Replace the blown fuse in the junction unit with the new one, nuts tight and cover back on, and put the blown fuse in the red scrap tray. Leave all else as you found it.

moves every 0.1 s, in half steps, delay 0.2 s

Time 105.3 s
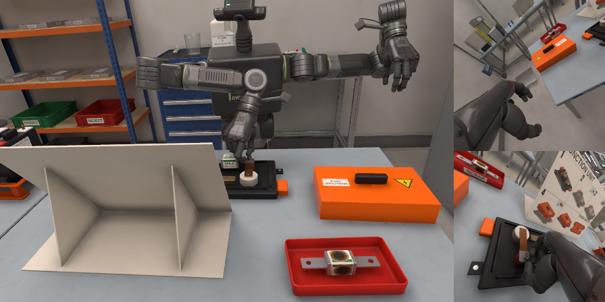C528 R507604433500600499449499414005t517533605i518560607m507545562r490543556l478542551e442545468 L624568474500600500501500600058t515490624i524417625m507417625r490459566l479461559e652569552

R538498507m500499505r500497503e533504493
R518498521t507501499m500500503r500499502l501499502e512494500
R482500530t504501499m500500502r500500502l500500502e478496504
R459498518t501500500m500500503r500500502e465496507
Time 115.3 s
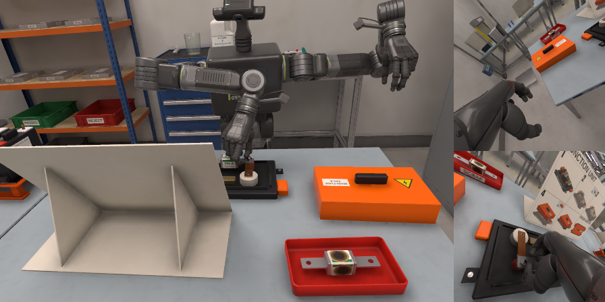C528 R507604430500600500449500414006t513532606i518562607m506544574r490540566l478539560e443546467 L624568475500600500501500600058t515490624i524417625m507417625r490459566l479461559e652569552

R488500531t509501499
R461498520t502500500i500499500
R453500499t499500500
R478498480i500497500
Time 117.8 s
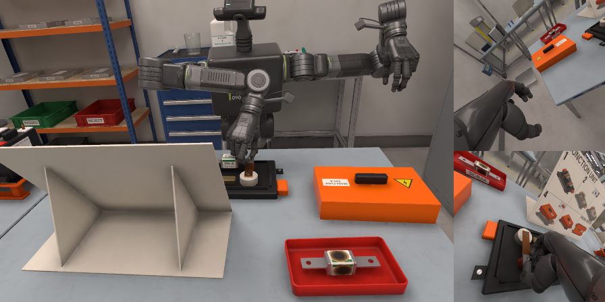C528 R509605431500600500449500414005t520533606i518562608m506544574r490540566l478539560e445546467 L624568474500600500501500600058t515490624i524417625m507417625r490459566l479461559e652569552

R431460514500488500500t499497500
R404478521500482500500
R384492523500478500500
R382496523500480500500
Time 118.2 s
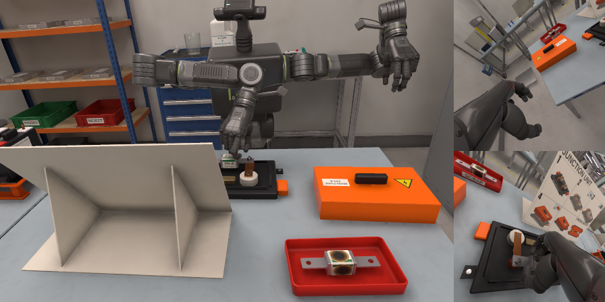C528 R503599432500600500452500412013t517527607i517567608m506544574r490540566l478539560e437543469 L624569474500600500501500600058t515490624i524417625m507417625r490459566l479461559e652569552

R384498523500480500500
R384498523502480500500
R384500523502478500500e386520592
R384498523500478500500e396524602
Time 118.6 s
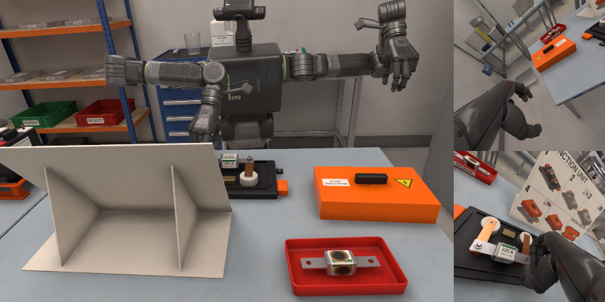C528 R481598436500600500465499406013t517527607i517567608m506544574r490540566l478539560e413544480 L624568474500600500501500600058t515490624i524417625m507417625r490459566l479461559e652569553

R384498523500480500500e405530607
R386502523500480500500e416540612
R396522521502482500500e431546605
R411542516500484500500e451546591
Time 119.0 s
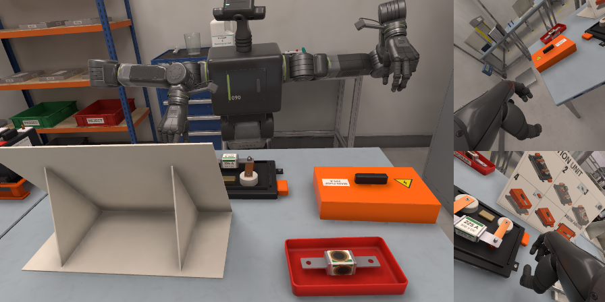C528 R459598441500600500479500402013t517527607i517567608m506544574r490540566l478539560e392549500 L624568474500600500501500600058t515490624i524417625m507417625r490459566l479461559e652569553

R443556511500490500500
R474554505
R496536501
R500514498
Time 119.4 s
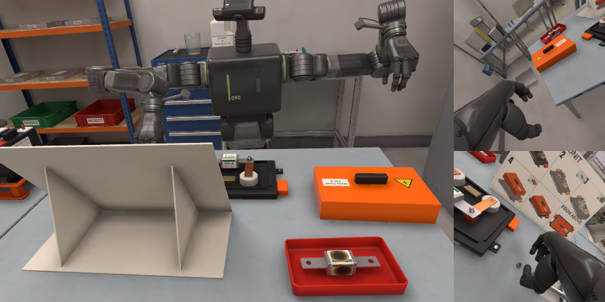C528 R442605444500600500489500401013t517527607i517567608m506544574r490540566l478539560e382558518 L624568475500600500501500600058t515490624i524417625m507417625r490459566l479461559e652570553

hold
hold
hold
hold
hold
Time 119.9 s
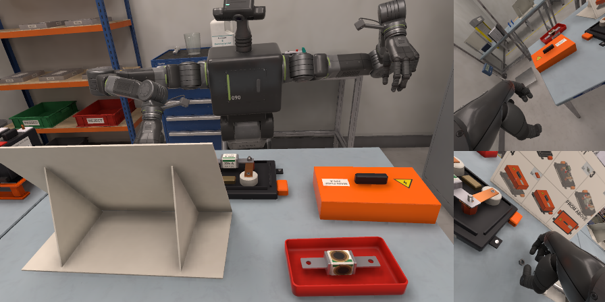C528 R441610444500600500490500401013t517527607i517567608m506544574r490540566l478539560e381560519 L624568475500600500501500600058t515490624i524417625m507417625r490459566l479461559e652569553

R500500498
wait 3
R502520500500498500500t500501500i500499500
R502538502500494502500
R502544502
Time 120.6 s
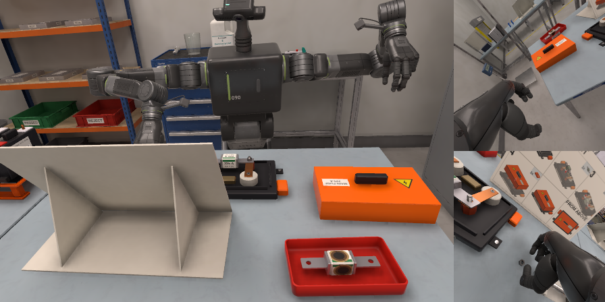C528 R441610444500600500489500401013t517527607i517567608m506544574r490540566l478539560e381560518 L624568475500600500501500600058t515490624i524417625m507417625r490459566l479461559e652569553

R500532502500498500500
R500518500
hold
hold
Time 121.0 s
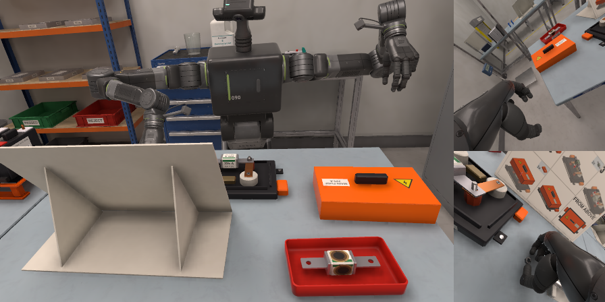C528 R441617444499600501492500400012t517528607i517566608m506544574r490540566l478539560e381562518 L624568475500600500501500600058t515490624i524417625m507417625r490459566l479461559e652570553

hold
Rt500504500i500495501
hold
Rt500504500
Ri501495500
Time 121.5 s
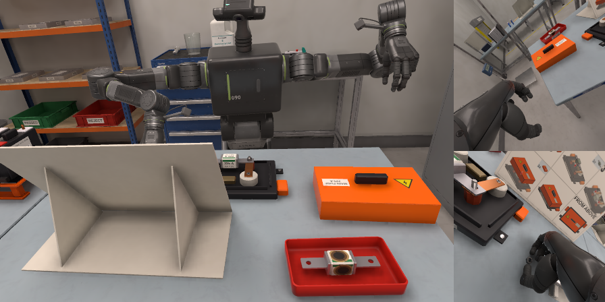C528 R441618444500600500492500400011t517529607i518565607m506544574r490540566l478539560e381562518 L624568475500600500501500600058t515490624i524417625m507417625r490459566l479461559e652569553

Rt500502500i501495500
Rt500502500i500495500
Rt500499500i499500500
Rt500501499i500499499m500500499r500500499l501500499
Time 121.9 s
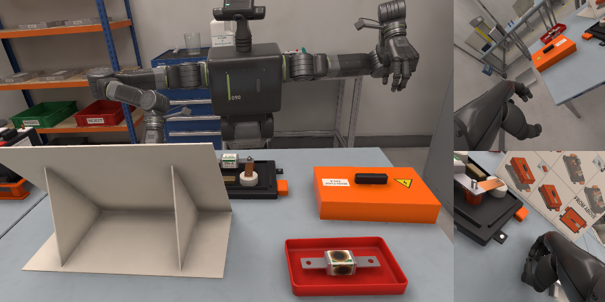C528 R441618444500600500492500400004t517533607i519559608m506543574r490540566l478539560e381562518 L624568475500600500501500600058t515490624i524417625m507417625r490459566l479461559e652569553

Rt501503498i501497498m501500497r500500497l501500497
hold
R498498502t500504499i500496499m500500497r500500497l501500497
R498492502m500500497r500500497
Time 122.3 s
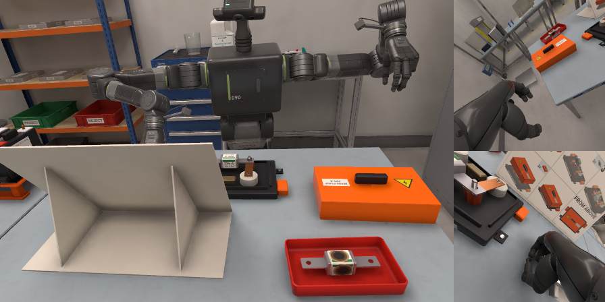C528 R442618444500600500492500400003t518533606i519558607m506544573r490540565l479539558e381562518 L624568475500600500501500600058t515490624i524417625m507417625r490459566l479461559e652570553

R498486500i501495499m500500497l501500498
R500478498t500504498m500500497r500500497l500500498
R500472500i501495498m500500497l500500498
R500464500
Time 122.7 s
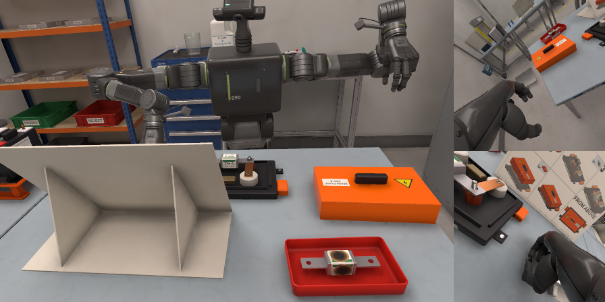C528 R441617444500600500492500400002t517534606i518558608m507544569r490540561l479539555e381562518 L624568475500600500501500600058t515490624i524417625m507417625r490459566l479461559e652570553

R498468500t501505498m500500497r500501497l500501498
R498480500
hold
Rm500501498r499501499l500501499
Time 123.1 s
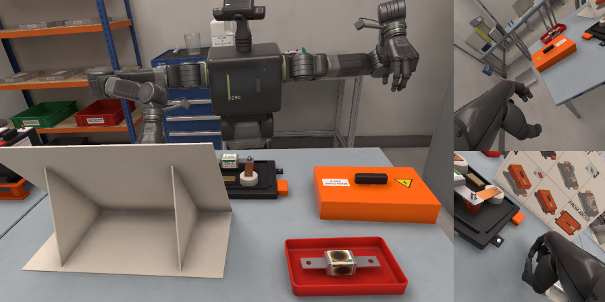C528 R441611444500600500492500400002t517534606i519558608m507544565r490540558l479540553e381560518 L624568475500600500501500600058t515490624i524417625m507417625r490459566l479461559e652569553

hold
R500494500
R500472500i501495497r500502499l500501500
R504446499
R521426494e510468480
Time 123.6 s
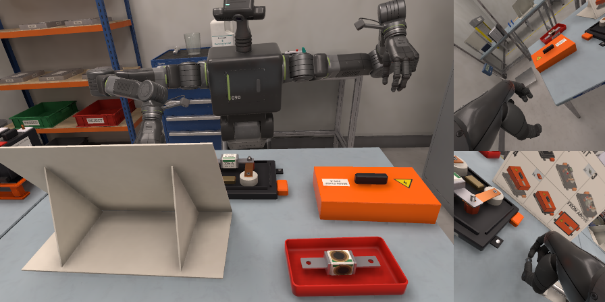C528 R441610444500600500492500400003t518534606i519557608m507545563r490542556l478541551e381560518 L624568475500600500501500600058t515490624i524417625m507417625r490459566l479461559e652569553

R545424489500498500500e522456457 Le500502498
R576448481500496500500e537456431
R595480475500494500500e551460417
R608496470500494500500e561466406
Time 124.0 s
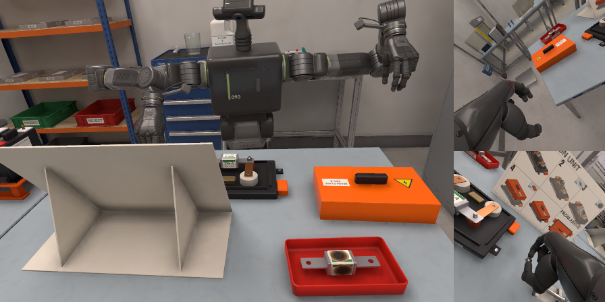C528 R445598443500600500492500400003t518534606i519557608m507545563r490543556l478542551e383555515 L624568475500600500501500600058t515490624i524417625m507417625r490459566l479461559e652569553

R608498470500494500500e570470409
R607502473500494500500e573476414
R599506476500494498500
R574518481
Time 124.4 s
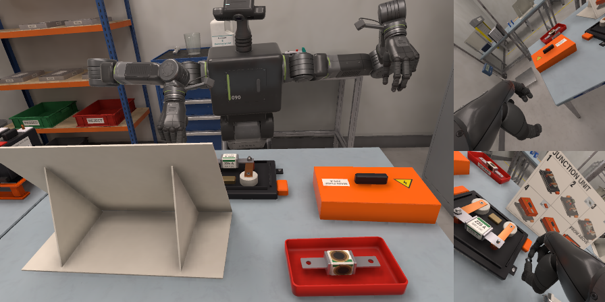C528 R465595438499600500496500400003t518534606i519557608m507545563r490543556l478542551e394548497 L624568474500600500501500600058t515490624i524417625m507417625r490459566l479461559e652570552

R545526489
R518522496
hold
hold
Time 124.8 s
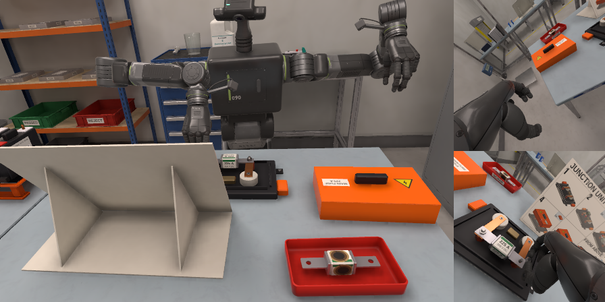C528 R480598434500600501499501400003t518534606i519557608m507545563r490543556l478542551e406546486 L624569474500600500501500600058t515490624i524417625m507417625r490459566l479461559e652570552

hold
hold
hold
hold
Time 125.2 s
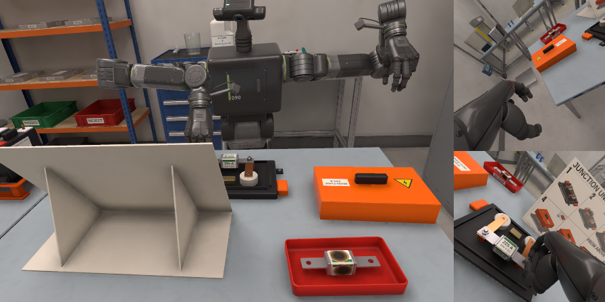C528 R481600433500600500499500400003t518534606i519557608m507545563r490543556l478542551e406547485 L624568474500600500501500600058t515490624i524417625m507417625r490459566l479461559e652570552

hold
R496498503
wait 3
R500502500
R500504500
R500506500
R498506500
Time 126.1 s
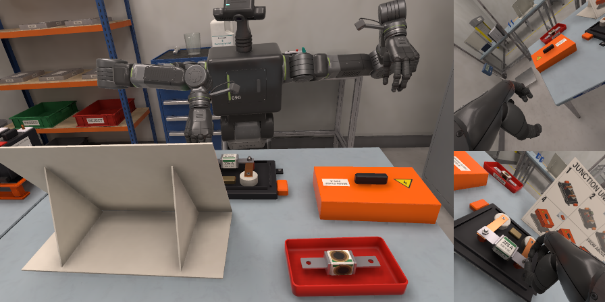C528 R481600433500600500499500400003t518534606i519557608m507545563r490543556l478542551e406547485 L624568474500600500501500600058t515490624i524417625m507417625r490459566l479461559e652570552

R498506502
R498506502
R498506502
R498506500
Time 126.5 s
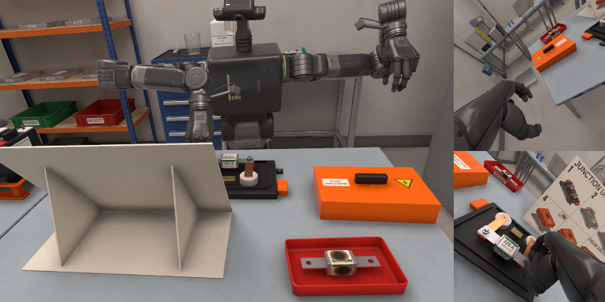C528 R482601433500600500499500400003t518534606i519557608m507545563r490543556l478542551e407548485 L624569474500600500501500600058t515490624i524417625m507417625r490459566l479461559e652570552

R498504500
R498504500t500504498i501494497
R498504502
R498504502500502500500
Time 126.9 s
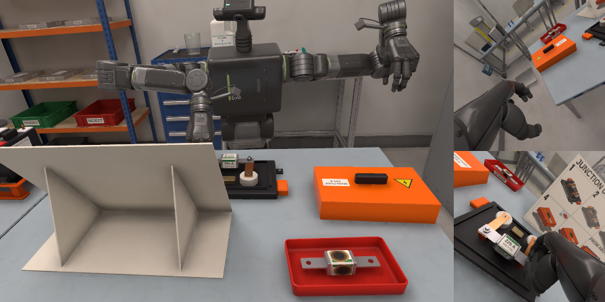C528 R482603433500600500499500400003t518534606i519557608m507545563r490543556l478542551e407548484 L624569474500600500501500600058t515490624i524417625m507417625r490459566l479461559e652570552

R496500503500516500500
R496500503500530500500
R496500503500540500500
R496500503500538500500
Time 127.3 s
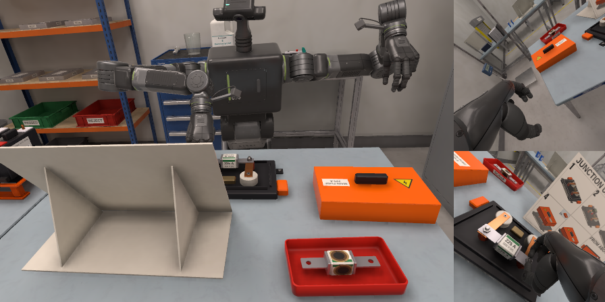C528 R482603433500600500495500400003t518534606i519557608m507545563r490543556l478542551e407548484 L624568474500600500501500600058t515490624i524417625m507417625r490459566l479461559e652570552

R498500502500526500500
hold
hold
hold
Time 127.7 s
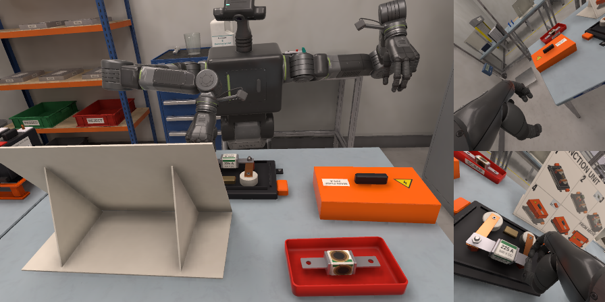C528 R482603433500600500474500404003t518534606i519557608m507545563r490543556l478542551e412547480 L624569474500600500501500600058t515490624i524417625m507417625r490459566l479461559e652570552

hold
Rt500502499i500497498
Rt501500500i500499500
Rt500499500i500501500
Rt500498500i500502500
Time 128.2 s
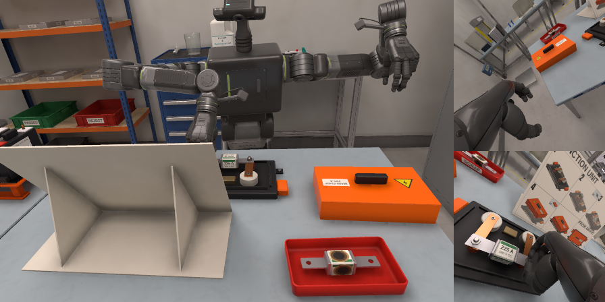C528 R482603433500600500471500404003t518534607i518557608m507545563r490543556l478542551e413547480 L624568474500600500501500600058t515490624i524417625m507417625r490459566l479461559e652570552

Rt500497500i500502500
hold
R504500501t500499500i500502500m500500502r500499501l500499501
R515504503t500502500m500499506r500499502l500500503
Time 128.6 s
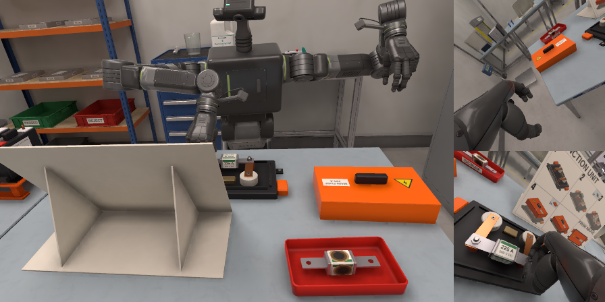C528 R482603434500600500471500404006t518531607i518560608m507545563r490543556l478542551e413547480 L624568474500600500501500600058t515490624i524417625m507417625r490459566l479461559e652570552

R508504511m500498507r500498506l500499504
R482502522m500499507r500499504l501498506
R462498514m500500505r500497504l501498503
R464498491i500498499r500498503l501499503
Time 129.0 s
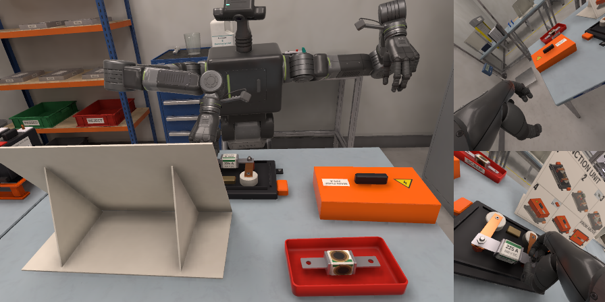C528 R483604434500600500471500404006t518532607i518562608m507543569r490541560l478541555e414547479 L624569474500600500501500600058t515490624i524417625m507417625r490459566l479461559e652570552

R491498473r500500502
R525500473m500500501r500500502e535492479
R543500491r500500502l500500501
R538496517r500500502
